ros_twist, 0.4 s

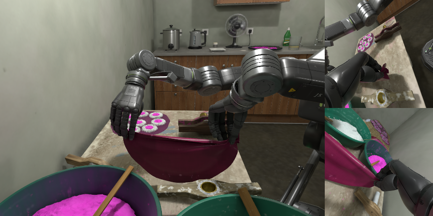R 738 -345 185, 24 0 -97, 69 70 17, 0, tips 16 37 125, 22 51 126, 4 49 126, -12 47 122, -27 49 109. L 547 -149 186, 0 0 -100, 42 91 0, 0, tips 16 -38 126, 21 -52 126, 4 -49 127, -13 -47 122, -27 -49 109. Camera 1009 139 476, -59 -72 -36, -77 64 -3

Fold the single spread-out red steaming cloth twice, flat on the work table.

right_twist: {linear: {x: -0.033, y: -0.034, z: -0.019}, angular: {x: 0.00, y: 0.03, z: 0.00}}
right_gripper: {position: 0.000}
right_thumb: {thumb_x: 0.000, thumb_y: 0.000, thumb_z: 0.000}
right_index: {index_x: 0.000, index_y: 0.000, index_z: 0.000}
right_middle: {middle_x: 0.000, middle_y: 0.000, middle_z: 0.000}
right_ring: {ring_x: 0.000, ring_y: 0.000, ring_z: 0.000}
right_little: {little_x: 0.000, little_y: 0.000, little_z: 0.000}
left_twist: {linear: {x: -0.032, y: -0.033, z: -0.018}, angular: {x: 0.00, y: 0.00, z: 0.00}}
left_gripper: {position: 0.000}
left_thumb: {thumb_x: 0.000, thumb_y: 0.000, thumb_z: 0.000}
left_index: {index_x: 0.000, index_y: 0.000, index_z: 0.000}
left_middle: {middle_x: 0.000, middle_y: 0.000, middle_z: 0.000}
left_ring: {ring_x: 0.000, ring_y: 0.000, ring_z: 0.000}
left_little: {little_x: 0.000, little_y: 0.000, little_z: 0.000}
